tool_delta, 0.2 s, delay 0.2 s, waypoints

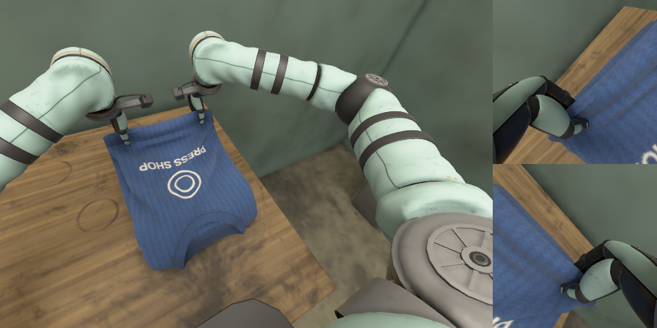R -94 379 463, 8 99 -13, -50 15 85, 5, tips 13 28 104, 17 45 104, 4 46 104. L -253 379 371, 8 99 -13, 49 -15 -86, 4, tips 13 -30 104, 17 -46 105, 3 -47 105. Base. Head -30 42. Camera 526, 6 77 64, 100 -8 0

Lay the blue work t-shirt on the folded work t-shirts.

R500533520500500500495t501516494i500492497m500496499 L499467520500500500496t501486495i500509496m501504498 B500500500
